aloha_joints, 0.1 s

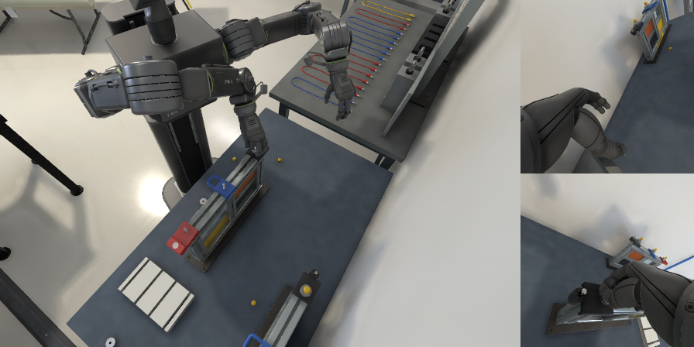R joints 126 -11 -107 118 85 -80 138, 336 113 272, 0 0 -100, 98 -18 0, 0, tips 23 50 96, 20 57 107, 1 65 109, -8 34 56, -18 33 49. L joints 137 99 -116 132 84 -77 25, 397 360 340, 0 -1 -100, -98 18 0, 62, tips 13 -2 104, 20 -76 105, 5 -77 105, -8 -33 56, -18 -33 50. Torso joints 721. Base. Camera 747 -194 965, -40 32 -86, 59 81 2
[2.396, 1.732, -2.019, 2.303, 1.458, -1.337, 0.434, 0.77, 0.013, -0.002, 0.104, 0.020, -0.076, 0.105, 0.005, -0.077, 0.105, -0.008, -0.033, 0.056, -0.018, -0.033, 0.050, 2.195, -0.193, -1.870, 2.059, 1.476, -1.399, 2.415, 0.00, 0.023, 0.050, 0.096, 0.020, 0.057, 0.107, 0.001, 0.065, 0.109, -0.008, 0.034, 0.056, -0.018, 0.033, 0.049, 0.721, 0.000, 0.000, 0.000]

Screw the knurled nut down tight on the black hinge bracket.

[2.401, 1.741, -2.011, 2.315, 1.460, -1.347, 0.436, 0.77, 0.013, -0.002, 0.104, 0.020, -0.076, 0.105, 0.005, -0.077, 0.105, -0.008, -0.033, 0.056, -0.018, -0.033, 0.050, 2.206, -0.198, -1.867, 2.078, 1.499, -1.411, 2.452, 0.00, 0.021, 0.062, 0.088, 0.017, 0.046, 0.104, 0.003, 0.042, 0.102, -0.008, 0.034, 0.056, -0.018, 0.034, 0.049, 0.722, 0.000, 0.000, -0.001]
